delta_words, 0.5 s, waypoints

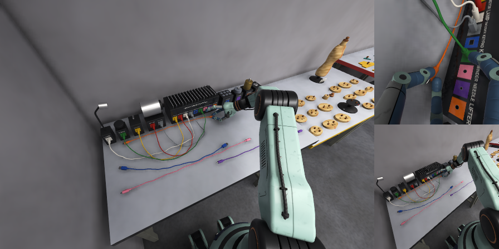R 168 659 667, -76 63 17, -25 -52 81, 44, tips 0 -12 146, 57 33 147, -11 7 147. Base. Camera 681, 0 75 67, 100 0 0

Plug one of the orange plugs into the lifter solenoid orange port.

R right 27 down 1 near 4 tipaway 0 close 2t500501500i500500500m500498500 B500500500
